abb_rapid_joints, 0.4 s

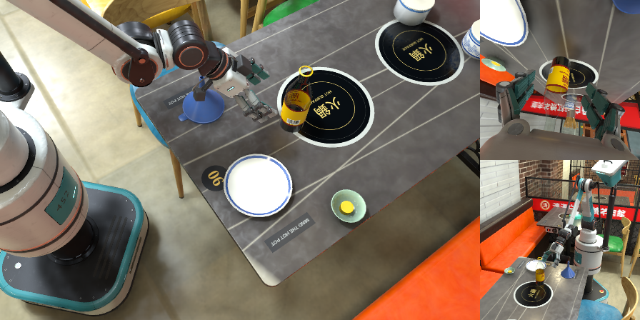R joints -27 22 147 -8 49 13, 608 269 136, 64 21 -74, -31 95 0, 100. Torso joints 5. Camera 625 -322 918, -5 46 -88, 98 18 4
MoveAbsJ [-27.4,22.5,147.1,-8.3,48.5,12.8], vmax, fine, tool0;
g_MoveTo 99.8;
Set_torso [4.8];

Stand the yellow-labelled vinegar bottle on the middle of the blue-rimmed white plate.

MoveAbsJ [-27.1,24.4,146.8,-8.1,48.5,12.4], vmax, fine, tool0;
